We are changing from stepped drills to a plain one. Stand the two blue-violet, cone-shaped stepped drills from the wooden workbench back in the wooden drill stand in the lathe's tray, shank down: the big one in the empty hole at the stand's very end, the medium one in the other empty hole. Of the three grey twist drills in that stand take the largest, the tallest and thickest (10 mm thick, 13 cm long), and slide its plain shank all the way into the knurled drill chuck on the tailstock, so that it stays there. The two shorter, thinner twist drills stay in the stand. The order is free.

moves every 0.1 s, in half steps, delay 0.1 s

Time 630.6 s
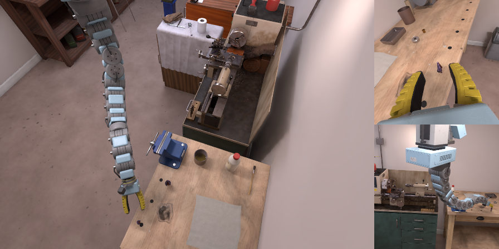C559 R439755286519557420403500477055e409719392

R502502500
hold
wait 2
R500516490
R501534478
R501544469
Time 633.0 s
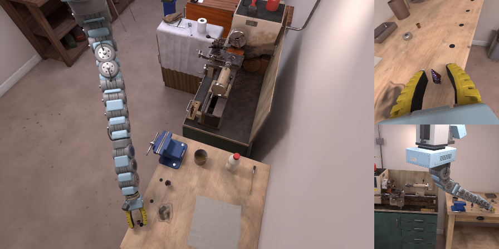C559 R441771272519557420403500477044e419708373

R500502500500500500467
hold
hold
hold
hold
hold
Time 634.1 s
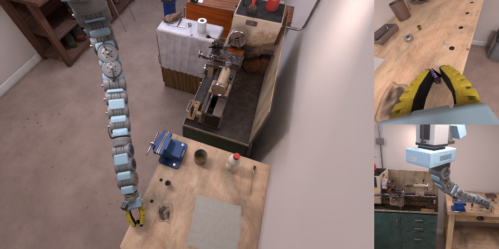C559 R441765272519557420403500477017e418710378

R507418514498498500500e485492527
R512412526498496500500e479486526
R517412533498494500500
R519424541500492500500
R524440555500492500500
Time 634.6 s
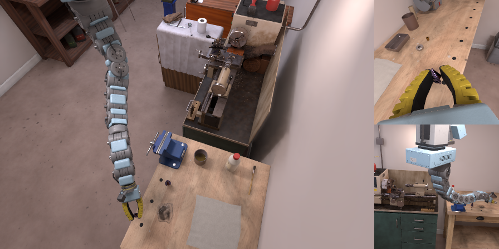C559 R444742279521557420403499474017e410708386

R529460569500492498500
R532478580500492498500
R533494586500494498500
R535502588500494498500
R535504588500492498500
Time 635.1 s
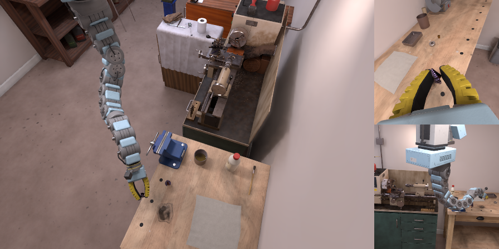C559 R452734302526556422405499468017e403713399

R532504582
R528504572502496499500
R524502555502494499500
R514504538
R508500518500498500500
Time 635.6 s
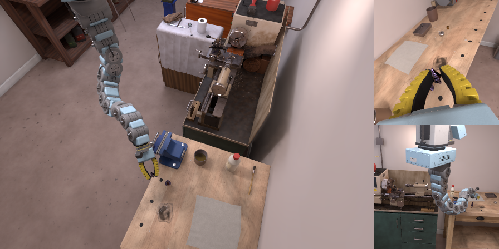C559 R460735321530557423407500464017e402717408

hold
hold
hold
hold
hold
B500501500
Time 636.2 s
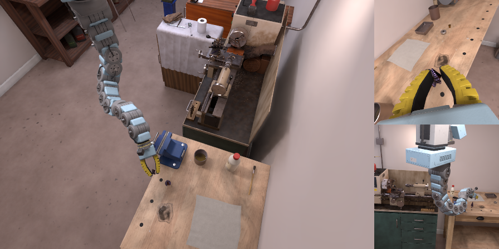C559 R461735323530557423407500463017e402718410

B497505500
B492511500
B487518500
B482525500
B478531499
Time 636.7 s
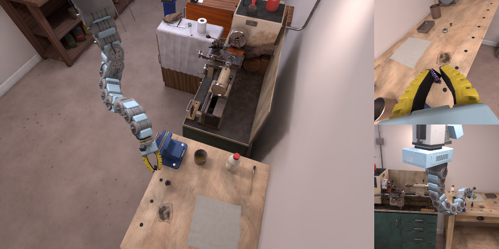C559 R464735332530557423407500463017e405718418

B474537499
B470541500
B467545500
B465550499
B463553499
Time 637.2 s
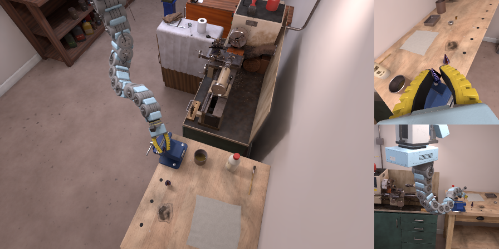C559 R474735359530557423407500463017e415718446

B461553500
B460554500
B461555499
B461555499
B461553500
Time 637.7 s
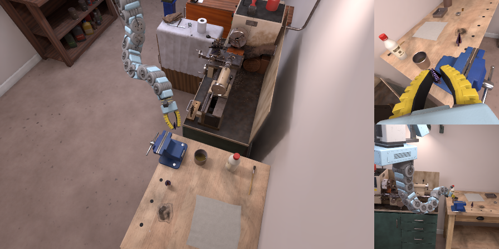C559 R487735395530557423407500463017e428718481

B463550500
B467547499
B469543499
B472538500
B476534500
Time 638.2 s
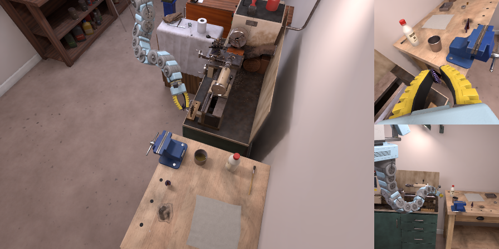C559 R497735424530557423407500464017e439718511

B480528500
B484521500
B489514500
B495508500
hold
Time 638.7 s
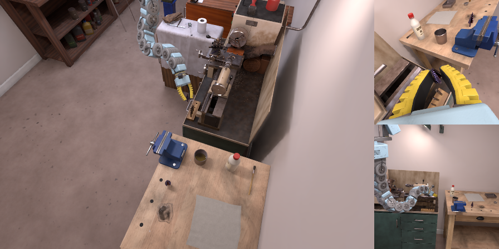C559 R502735437530557423407500464017e443718523

hold
hold
hold
hold
R505506513
R511512531
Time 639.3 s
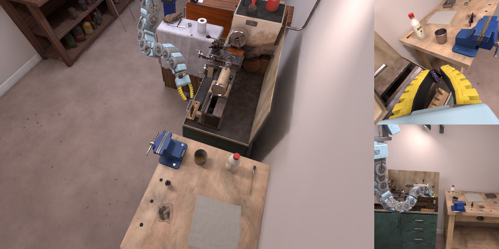C559 R502735437530557423407500464017e443718524

R517522551
R522528565
R528530574
R529536579
R527546578500498500500
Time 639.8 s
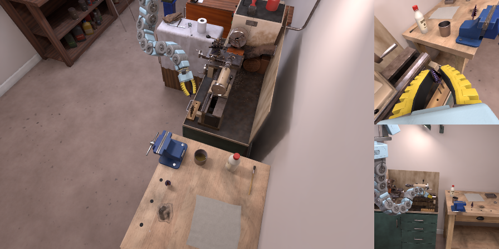C559 R508742454530556423407500464017e445725537

R525550569
R516564547
R509572523
R503570503
R497568497e496524509
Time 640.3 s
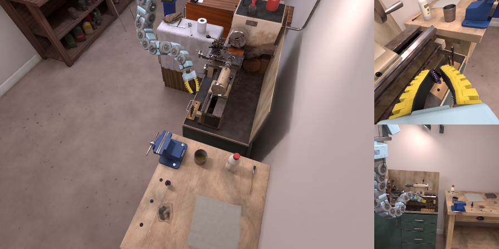C559 R512757466530556423407499463017e446733548

R495550495e495516503
R495536495e500510502
R499516496e500504500
Re500502500
hold
